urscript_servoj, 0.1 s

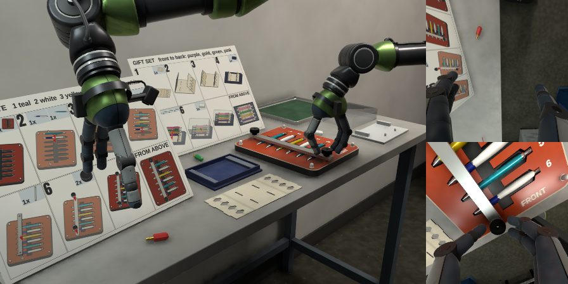R joints -59 10 78 9 -51 166, 331 221 60, -1 -4 -100, -34 -94 4, 36, tips 0 -27 145, 12 26 147, -12 26 147. L joints 71 53 28 -38 -95 -70, 224 843 186, -1 0 -100, -100 2 1, 126, tips 0 75 145, 12 -74 147, -12 -74 147. Torso joints 816. Base. Camera -320 1050 449, 76 -55 -34, -58 -81 -1
servoj([-1.0304, 0.1775, 1.3597, 0.1543, -0.8915, 2.8891]) # right
rq_move(183) # right
set_thumb([0.000, -0.027, 0.145]) # right
set_index([0.012, 0.026, 0.147]) # right
set_middle([-0.012, 0.026, 0.147]) # right
servoj([1.2378, 0.9211, 0.4968, -0.6636, -1.6524, -1.2277]) # left
rq_move(0) # left
set_thumb([0.000, 0.075, 0.145]) # left
set_index([0.012, -0.074, 0.147]) # left
set_middle([-0.012, -0.074, 0.147]) # left
set_torso([0.816])
set_base([0.000, 0.000, 0.0000])

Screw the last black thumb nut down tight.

servoj([-1.0158, 0.1842, 1.3564, 0.2454, -0.9208, 2.7356]) # right
rq_move(181) # right
set_thumb([0.000, -0.028, 0.145]) # right
servoj([1.2379, 0.9215, 0.4959, -0.6636, -1.6520, -1.2275]) # left
set_base([0.000, 0.000, -0.0003])
